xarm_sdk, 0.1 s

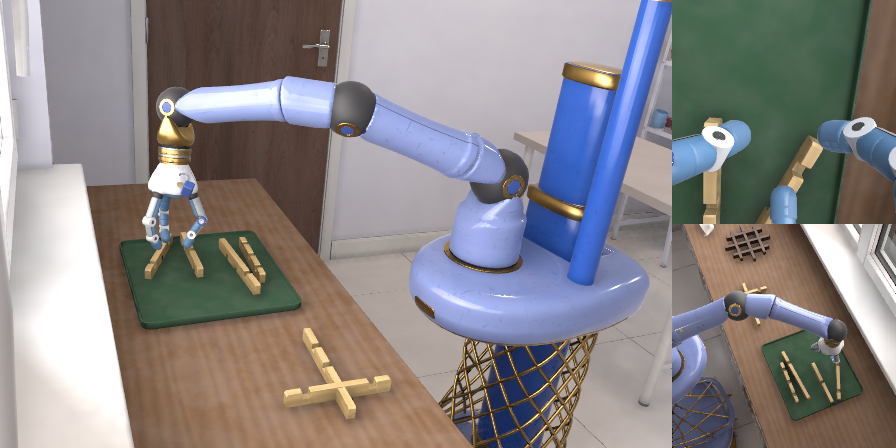R 628 -259 876, 11 17 -98, 85 -53 0, 48, tips 0 -32 146, 27 16 146, -28 16 146. Base. Camera 981 861 1436, -50 -77 -40, -86 51 10
arm.set_servo_cartesian([628.3, -259.2, 876.2, 180.0, -11.8, 58.2])
arm.set_gripper_position(286)
arm.move_thumb(0.0, -31.8, 146.3)
arm.move_index(27.4, 16.2, 146.4)
arm.move_middle(-28.0, 15.8, 146.3)
base.move(0.0, 0.0, 0.0)

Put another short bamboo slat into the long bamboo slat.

arm.set_servo_cartesian([627.4, -261.4, 875.8, 180.0, -11.9, 58.2])
arm.set_gripper_position(284)
arm.move_thumb(0.0, -31.5, 146.2)
arm.move_index(27.2, 15.8, 146.3)
base.move(-3.6, -23.7, 0.0)
